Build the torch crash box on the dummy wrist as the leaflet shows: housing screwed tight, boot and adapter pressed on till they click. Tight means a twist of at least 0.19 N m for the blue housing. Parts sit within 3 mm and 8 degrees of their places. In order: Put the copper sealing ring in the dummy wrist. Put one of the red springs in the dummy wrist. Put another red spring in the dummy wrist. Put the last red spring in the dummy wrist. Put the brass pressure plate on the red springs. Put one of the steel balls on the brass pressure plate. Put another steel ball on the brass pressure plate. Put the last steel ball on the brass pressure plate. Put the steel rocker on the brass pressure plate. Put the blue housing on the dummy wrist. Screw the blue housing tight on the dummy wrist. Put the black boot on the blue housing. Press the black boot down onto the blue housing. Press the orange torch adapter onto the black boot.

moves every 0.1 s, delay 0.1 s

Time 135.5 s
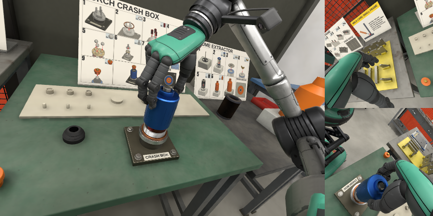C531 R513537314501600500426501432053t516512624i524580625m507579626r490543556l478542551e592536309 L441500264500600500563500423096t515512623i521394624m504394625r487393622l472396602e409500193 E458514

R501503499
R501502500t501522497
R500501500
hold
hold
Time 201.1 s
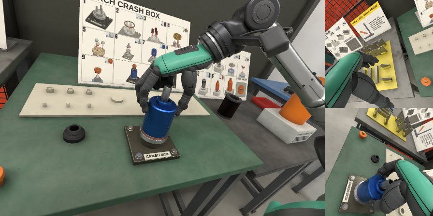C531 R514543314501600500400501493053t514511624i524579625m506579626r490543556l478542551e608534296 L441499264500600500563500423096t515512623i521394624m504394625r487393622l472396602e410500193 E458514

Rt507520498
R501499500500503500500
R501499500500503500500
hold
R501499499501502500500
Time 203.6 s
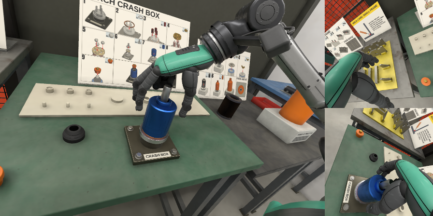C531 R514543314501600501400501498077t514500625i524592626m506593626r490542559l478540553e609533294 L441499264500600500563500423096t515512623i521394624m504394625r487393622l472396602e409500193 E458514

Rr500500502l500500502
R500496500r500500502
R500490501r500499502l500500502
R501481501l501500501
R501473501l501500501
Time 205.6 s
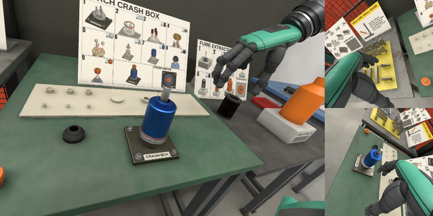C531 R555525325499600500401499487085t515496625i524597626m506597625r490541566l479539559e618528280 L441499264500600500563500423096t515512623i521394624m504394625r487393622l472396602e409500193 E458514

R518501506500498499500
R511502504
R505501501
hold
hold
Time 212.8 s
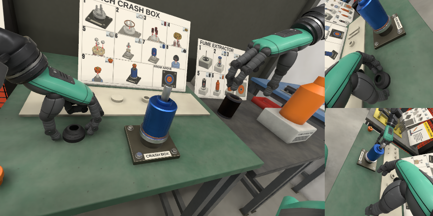C531 R563524327500600500401500485085t515496625i524597626m506597625r490541566l479539559e619527278 L473566308500600500419500441047t515484624i524423625m506423625r490460566l479461559e415543225 E458514

Lt500496500i500505500m500505500
Lt500496500i500505500m500505500
Lt500496500i500505500m500505500
Lt500497500i500501500m500501500
Lt500490498i499503499m500504498r500500498l500500499
Lt501483496i499506498m500506497r500500497l500500497
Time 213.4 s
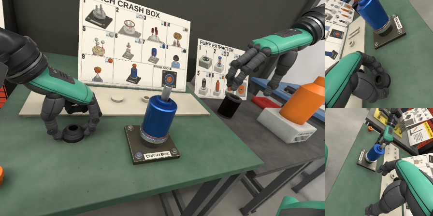C531 R563524327500600500401500485085t515496625i524597626m506597625r490541566l479539559e619527278 L473566308500600500419500441037t515481625i524429626m506429626r490460566l479461559e415543225 E458514

Lt501482496i499508498m500508497
Lt501483496i499510498m500509497r500500497
L500497500r500500497l501499498
L500491500i499509498l501499498
L500482500r500500497l500499498
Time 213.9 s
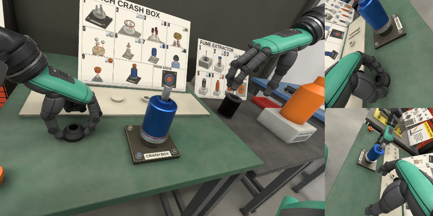C531 R563524327500600500401500485085t515496625i524597626m506597625r490541566l479539559e619527278 L473565308500600500419500441034t515479624i524430625m506429625r490460562l479460556e415543225 E458514

L501474500
L505469500r500499497l500500498
L508465500
L509463501t502483496r500499498l500499498
L508462501e511476507
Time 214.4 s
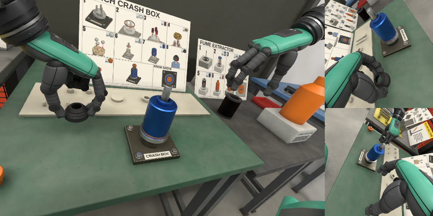C531 R563524327500600500401500485085t515496625i524597626m506597625r490541566l479539559e619527278 L475550308500600500419500441034t515479624i524430625m506429625r490459558l479459553e418536228 E458514

L507463501r500499498l500499498
L507461501
L507464500
L508466499r499498499
L513471499
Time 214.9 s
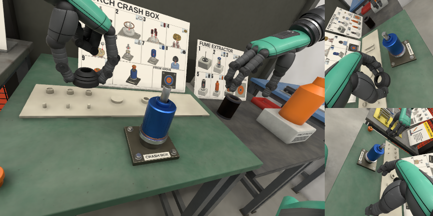C531 R562525327500600500401500485085t515496625i524597626m506597625r490541566l479539559e619527278 L479531309500600500420500441034t515479624i524430625m506429625r490458556l478458551e424525232 E458514

L519477501
L526484503e517481505
L531491504e517478504
Re500499499 L535495504e518478502
L536498505e520479502
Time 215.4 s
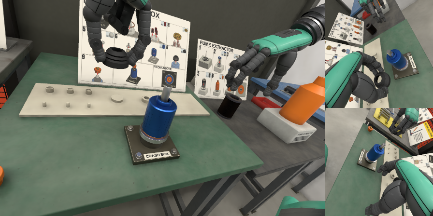C531 R563525327500600500401500485085t515496625i524597626m506597625r490541566l479539559e619527278 L490522310500600500419500441034t516479624i524430625m506429625r490457555l478458551e433514235 E458514

L538497506e524478502
L538500506e525481502
L534501506e524484501
L529502504e521488501
L520506503e514493501
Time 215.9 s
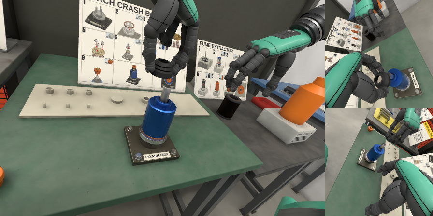C531 R562525327500600500401500485085t515496625i524597626m506597625r490541566l479539559e619527278 L509522313500600500419500441034t516479624i524430625m506429625r490457555l478458551e446504236 E458514

L510509502
L503509500
L500505500
hold
hold
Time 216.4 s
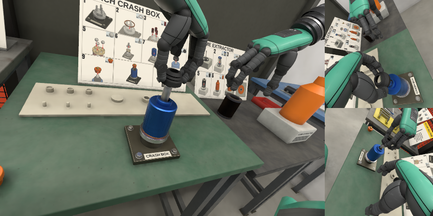C531 R563524327500600500401500485085t515496625i524597626m506597625r490541566l479539559e619527278 L515525314500600500420500441034t516479624i524430625m506429625r490457555l478458551e449503236 E458514

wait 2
Le500496498
L500501500
L500501500
L499504500e500497498
L499504500
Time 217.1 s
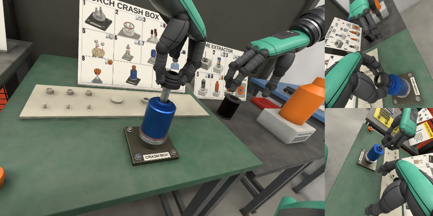C531 R562525327500600500401500485085t515496625i524597626m506597625r490541566l479539559e619527278 L515526314500600500420500441034t516479624i524430625m506429625r490457555l478458551e448503236 E458514

L499504500
L500504499
L500505499
L500505500
L500506500
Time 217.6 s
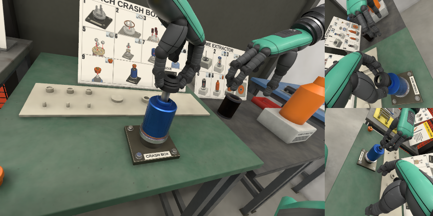C531 R563525327500600500401500485085t515496625i524597626m506597625r490541566l479539559e619527278 L515528314500600500419500441034t516479624i524430625m506429625r490457555l478458551e448502235 E458514

L501506499
L500505499e498498498
L500504499
L500504499
L500506499
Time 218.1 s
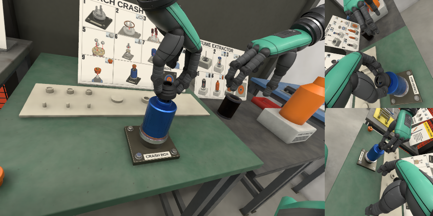C531 R563525327500600500401500485085t515496625i524597626m506597625r490541566l479539559e619527278 L515531314500600500420500441032t516477624i524431625m506430625r490457555l478458551e447502235 E458514

L499505500
L500504500
L500503500
hold
L499501500
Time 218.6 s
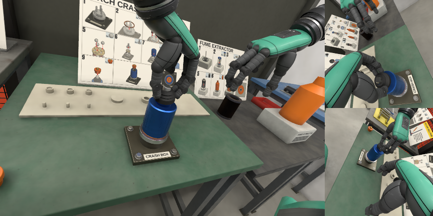C531 R563525327500600500401500485085t515496625i524597626m506597625r490541566l479539559e619527278 L515534314500600500420500441032t516477624i524431625m506430625r490457555l478458551e446503235 E458514

hold
hold
L500500499
hold
hold
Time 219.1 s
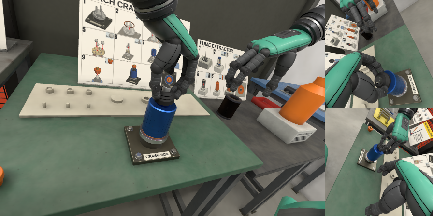C531 R563525327500600500401500485085t515496625i524597626m506597625r490541566l479539559e619527278 L514534314500600500420500441032t516477624i524431625m506430625r490457555l478458551e445503235 E458514

hold
hold
L500499500499500501500
hold
L501499500499500502500
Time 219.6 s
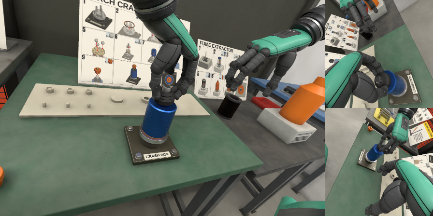C531 R563525327500600500401500485085t515496625i524597626m506597625r490541566l479539559e619527278 L514534314500600500420500441032t516477624i524431625m506430625r490457555l478458551e446503235 E458514

L501500500498500503500
L501500500498500503500
L501500500498500503500
L502500500498500503500
L502501500498500503500
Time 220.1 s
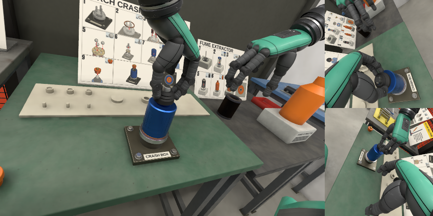C531 R563525327500600500401500485085t515496625i524597626m506597625r490541566l479539559e619527278 L515534314495600496420494441032t516477624i524431625m506430625r490457555l478458551e449503236 E458514

L501501500
L501501500
L500501500
L500501499t500484496i499508498m500508498
L500501500
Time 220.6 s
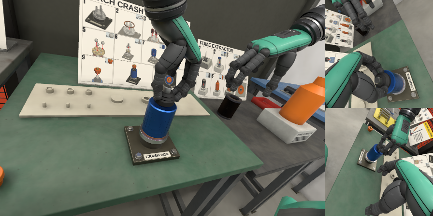C531 R563525327500600500401500485085t515496625i524597626m506597625r490541566l479539559e619527278 L515535314492600494420491441032t516477624i524431625m506430625r490457555l478458551e452503237 E458514

L500502500
hold
L500501500
L500501500
L500502500
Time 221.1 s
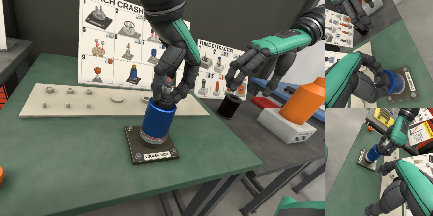C531 R563525327500600500401500485085t515496625i524597626m506597625r490541566l479539559e619527278 L515536314492600495420491441031t515477624i524431625m506430625r490457555l478458551e451503237 E458514

hold
L500502499
hold
hold
hold
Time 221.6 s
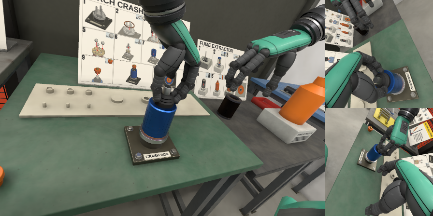C531 R563525327500600500401500485085t515496625i524597626m506597625r490541566l479539559e619527278 L515536314492600495420491441031t515477624i524431625m506430625r490457555l478458551e451503237 E458514

L500503500
L500504500
L500505500
L500505500
L500505500
L500506500
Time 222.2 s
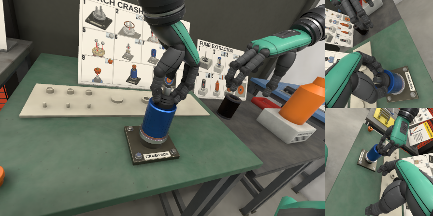C531 R562525327500600500401500485085t515496625i524597626m506597625r490541566l479539559e619527278 L515536314492600495420491441032t515477623i524431625m506430625r490457555l478458551e451503237 E458514

hold
hold
Lt502485497
hold
L500506500
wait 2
L500505500
L500502500
L500500500
L500497500
L500495500
L500494500
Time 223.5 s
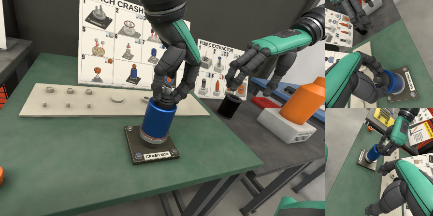C531 R563525327500600500401500485085t515496625i524597626m506597625r490541566l479539559e619527278 L515536314492600494420490441031t515477624i524432625m506430625r490457555l478458551e452503237 E458514

L499496500t501488498i499506499
L499497500m499508498r500500501l500500501
hold
Lt501488497i499506499m499510497
Lt500493499i500503500m500507499
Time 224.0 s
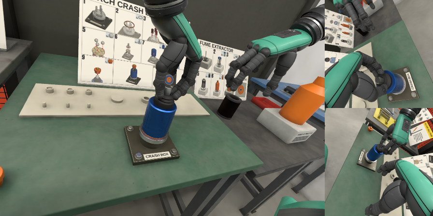C531 R563525327500600500401500485085t515496625i524597626m506597625r490541566l479539559e619527278 L515534314492600495420491441024t516473624i523435624m506432625r490457556l478458551e452503237 E458514

Lt499497500i500501500m500505499r500501502l501501501
Lr500502503l501501502
Lt499496499l501501503
hold
L500500500t500497499i500501500m500502499l500500501
Lt500499500i500501500m500501500r500500499l500500499
Lt500501500i500499500m500499500
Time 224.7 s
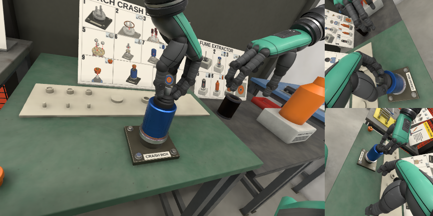C531 R563525327500600500401500485085t515496625i524597626m506597625r490541566l479539559e619527278 L515534314492600495420491441025t516474624i524435625m506433625r490459560l478459554e452503237 E458514

Lt500502500i500498500m500498500
Lt500502500i500497500m500497500
Lt500503500i500497500m500497500
Lt500507500i500492500m500492500r500500502l500500501
Lt499509500i500489500m500490500r500500503l500500502
Lr500500504
Lr500500503l500500502
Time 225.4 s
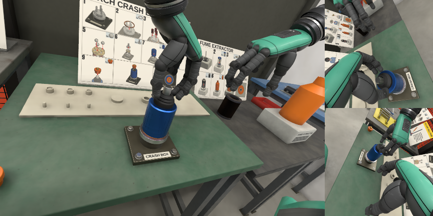C531 R563525327500600500401500485085t515496625i524597626m506597625r490541566l479539559e619527278 L515534314492600495420491441044t516483624i524424625m506422626r490459561l478459555e452503237 E458514

hold
Li500499500r500500502l500500502
Lr500500502
L499500499501500498500l500500502
L499501499502500497500m501500500r500501502l501501502
L499502499503500496500
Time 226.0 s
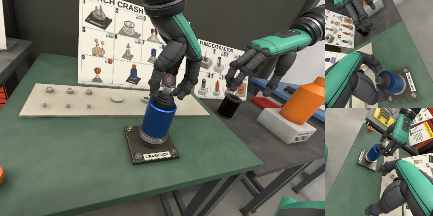C531 R563525327500600500401500485085t515496625i524597626m506597625r490541566l479539559e619527278 L515534314494600495420492441050t515485624i524421625m506420626r490459565l478460558e451503237 E458514

L499503498503500495500l501501501
L499503498502500496500
L499503499501500498500
L500504500501500499500
L500504501
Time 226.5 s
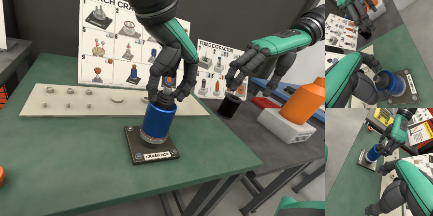C531 R563525327500600500401500485085t515496625i524597626m506597625r490541566l479539559e619527278 L515536313500600499420499441050t515485624i524421625m507420626r490460566l479461559e445504236 E458514

L500503501
L500502500
L500501500
hold
hold
Lt500498501i500501501m500502500
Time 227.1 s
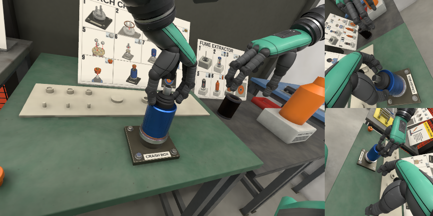C531 R563525327500600500401500485085t515496625i524597626m506597625r490541566l479539559e619527278 L515537314500600500420500441050t515485624i524421625m507420626r490460566l479461559e445505236 E458514

Lt500495501i500504501m500505500
Lt500495500i500505500m500505500
Lt500495500i500506500m500505500
Lt500495500i500506500m500501500
Lt500500499i500505500
Li500506500
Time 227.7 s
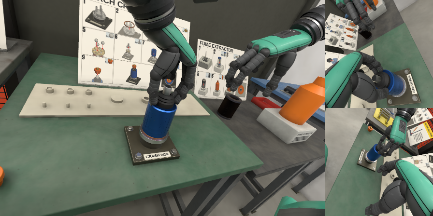C531 R563525327500600500401500485085t515496625i524597626m506597625r490541566l479539559e619527278 L515537314500600500420500441040t515481625i524428626m507424626r490460566l479461559e445505236 E458514

Lt500494499i500503499m500503499
Lt500490499i499505499m500505499r500500498l500500499
Lr500500497l500500498
Lt500490499l500500497
Lt500489498i499506498m500506498r500500497
Lt500488498r500500497l500500498
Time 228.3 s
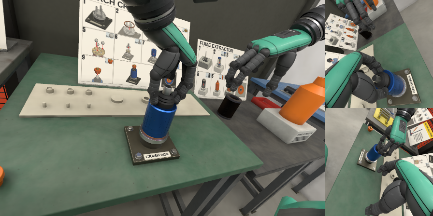C531 R563525327500600500401500485085t515496625i524597626m506597625r490541566l479539559e619527278 L515537314500600500420500441038t515480625i524429626m507425626r490460563l479461557e445505236 E458514

Lt501487497i499507498m500507498l500499498
L500500499t501486497i499508498r500499498l501499498
hold
Lt501485497i499510498m499504499r500499498l500499498
L500499499t501484497i499511498m499505499r500499497
L500498500t501483497l500500498
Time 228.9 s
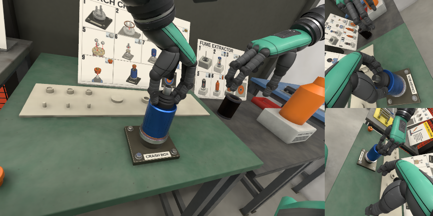C531 R563525327500600500401500485085t515496625i524597626m506597625r490541566l479539559e619527278 L515537314500600500420500441036t515479624i523428625m506428624r490459560l479459554e444505236 E458514

Lt501483496m500506498r500499498l500499498
hold
hold
Lt501482496r500499499
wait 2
Lt501489498i500506499m500503499
Lt500498500i500501500m500501500
Lt500501500i500499500m500499500
Lt500501500i499498500m500498500
Lt500501500i500498500m500498500
Lt500502500i500497500m500497500
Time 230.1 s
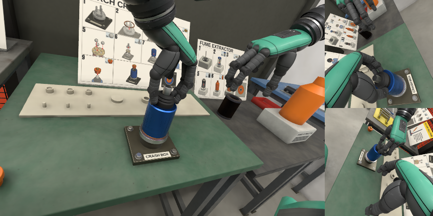C531 R563525327500600500401500485085t515496625i524597626m506597625r490541566l479539559e619527278 L515537314500600500420500441038t515481625i524428626m506428625r490457556l478458551e445505236 E458514

Lt500507500i500492500m500493500r500502502l500501502
Lt500509500i500490500m500491501r500501504
Lt500507500r500503505l501502505
Lr500501506l500501503
Lm500499500
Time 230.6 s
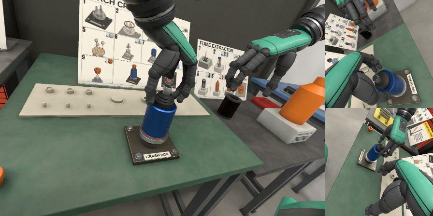C531 R563525327500600500401500485085t515496625i524597626m506597625r490541566l479539559e619527278 L515537314500600500420500441057t515490625i524417626m506417626r490460561l479460555e445505236 E458514

Lr500499503l501502503
L500497500r500500502
L500491500r500500502l501501503
L500483499
L500474498
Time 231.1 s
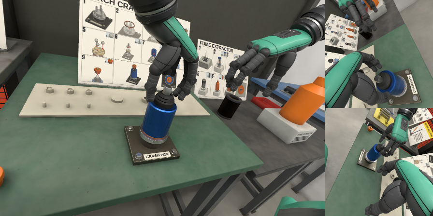C531 R563525327500600500401500485085t515496625i524597626m506597625r490541566l479539559e619527278 L515535314500600500420500441058t515490625i524417626m506417626r490460565l479462558e445505236 E458514

L497471497e507488495
L491475493
L483482489
L476491484
L471498480e470494480
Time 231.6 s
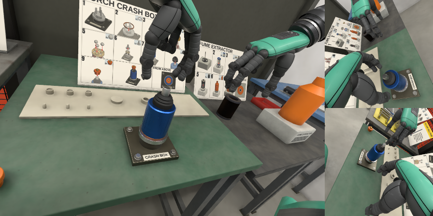C531 R562526327500600500401500485085t515496625i524597626m506597625r490541566l479539559e619527278 L509523311500600500420500440058t515490625i524417626m506417626r490460566l479461559e445501233 E458514

L468503478
L468506478
L470511479e468505479
L471516480
L471517481
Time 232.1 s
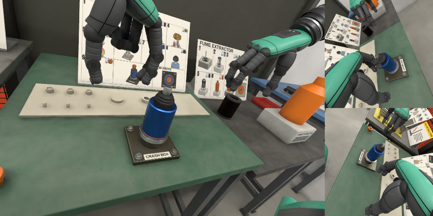C531 R562525327500600500401500485085t515496625i524597626m506597625r490541566l479539559e619527278 L493526299500600500420500440058t515490625i524417626m506417626r490460566l479461559e428500222 E458514

L471518482
L471518484e477510478
L471519484
L471519483
L471518482
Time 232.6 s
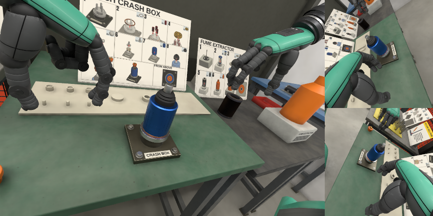C531 R563524327500600500401500485085t515496625i524597626m506597625r490541566l479539559e619527278 L480534290500600500420500441058t515490625i524417626m506417626r490460566l479461559e414505210 E458514

L472518481e482511475
L473518481
L473517481
L474520483
L480524487
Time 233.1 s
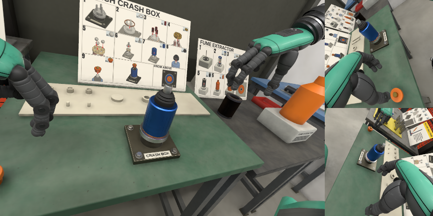C531 R563524327500600500401500485085t515496625i524597626m506597625r490541566l479539559e619527278 L465544281500600500420500441058t515490625i524417626m506417626r490460566l479461559e404513197 E458514

L488528492e493511487
L495529497
L499527499
L501523500
L500515500
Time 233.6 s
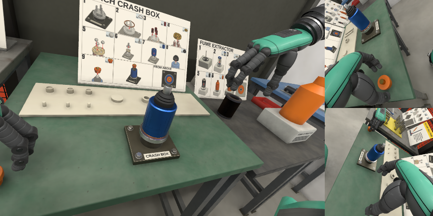C531 R563525327500600500401500485085t515496625i524597626m506597625r490541566l479539559e619527278 L458560277500600500420500441058t515490625i524417626m506417626r490460566l479461559e400520191 E458514

hold
hold
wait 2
L500500500
L500501500
L499502501
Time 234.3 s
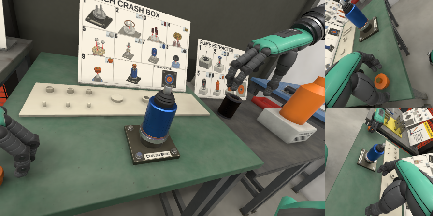C531 R563525327500600500401500485085t515496625i524597626m506597625r490541566l479539559e619527278 L458563277500600500420500441058t515490625i524417626m506417626r490460566l479461559e399522191 E458514

L499503502
L498502501
hold
hold
L500500500
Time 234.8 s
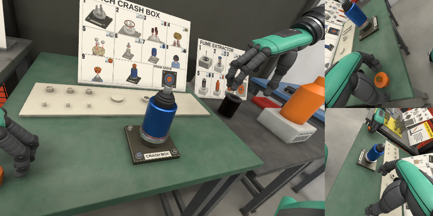C531 R563524327500600500401500485085t515496625i524597626m506597625r490541566l479539559e619527278 L458564278500600500420500441058t515490625i524417626m506417626r490460566l479461559e399522191 E458514

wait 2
Lt500498500i500503500m500503500
Lt500496500i500505500m500505500
Lt500495500m500505500
Lt500496500i500505500m500505500
Lt500496500i500505500m500506500
